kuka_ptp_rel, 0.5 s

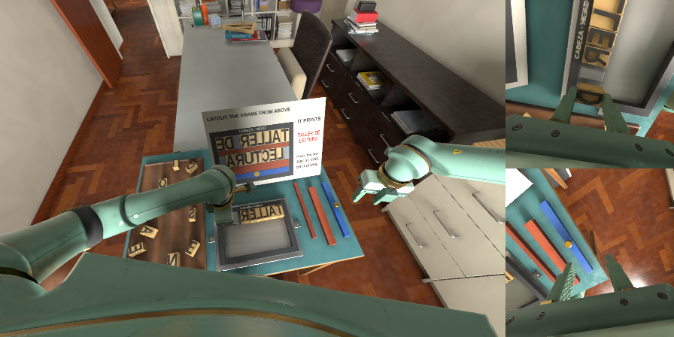R joints 94 55 -123 108 -120 69 -143, 404 -300 130, 0 0 -100, 0 -100 0, 50. L joints 31 31 -63 113 78 -119 34, 318 122 65, 0 0 -100, -95 -30 0, 41. Torso joints 408. Base. Camera 114 9 654, 56 8 -83, 13 -99 0

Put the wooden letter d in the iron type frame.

L: PTP_REL {A1 -2.48, A2 -1.31, A3 0.67, A4 -3.48, A5 -4.76, A6 3.64, A7 -4.27}
L: GRIP(31.1)
